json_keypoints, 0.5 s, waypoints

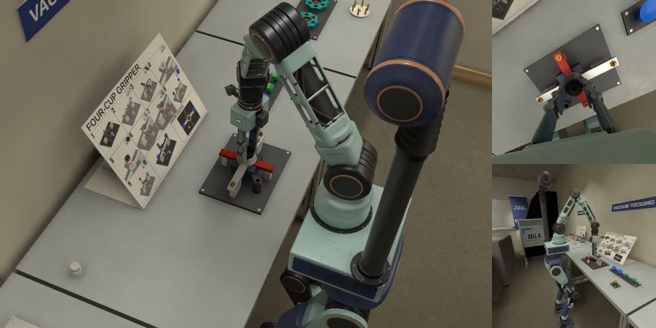R 339 -175 104, -1 0 -100, -23 -97 0, 38. Base. Camera -70 937 1424, 23 -61 -76, -92 -39 4
{"arm": {"points": [340.1, -175.1, 224.0, 346.1, -146.8, 104.0, 332.9, -203.3, 104.0]}, "base": [0.0, 0.0, 0.000]}

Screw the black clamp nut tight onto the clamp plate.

{"arm": {"points": [340.2, -173.9, 226.0, 323.3, -142.8, 105.8, 355.7, -207.3, 106.2]}, "base": [-0.3, -0.3, 0.000]}
